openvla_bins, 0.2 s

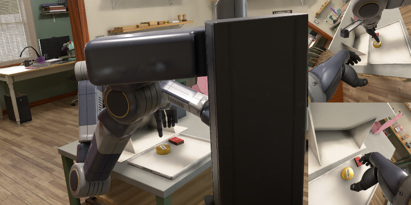R 36 101 1239, 9 96 27, 26 -28 92, 81, tips 15 -1 124, 21 95 126, 4 95 125, -13 95 121, -27 94 107. L -128 78 1082, 9 96 27, -21 28 -94, 63, tips 15 -8 125, 21 -86 125, 4 -86 125, -13 -86 121, -28 -90 109. Base. Camera 1385, -9 -96 -27

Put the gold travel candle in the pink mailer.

124 129 129 128 129 128 215 128 128 128 128 128 128 128 128 128 128 128 128 128 128 128 128 128 128 128 128 128 168 128 128 128 128 128 128 128 128 128 128 128 128 128 128 128 128 128 128
